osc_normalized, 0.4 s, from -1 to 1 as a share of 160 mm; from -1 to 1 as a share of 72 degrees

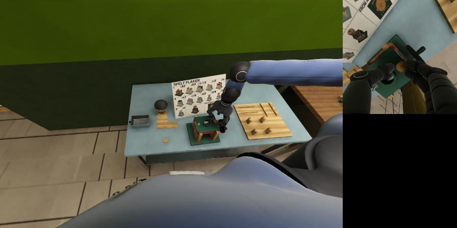R 472 -387 175, 0 0 -100, -76 -64 0, 27, tips 0 -26 176, 15 24 178, -15 24 178. Base. Camera 124 -23 888, 53 -11 -84, -20 -98 0

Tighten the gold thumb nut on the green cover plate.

[0.003, -0.002, -0.034, 0.000, 0.000, 0.000, 0.65, 0.000, 0.000, 0.000, 0.000, 0.000, 0.000, 0.000, 0.000, 0.000, 0.000, 0.000, 0.000]
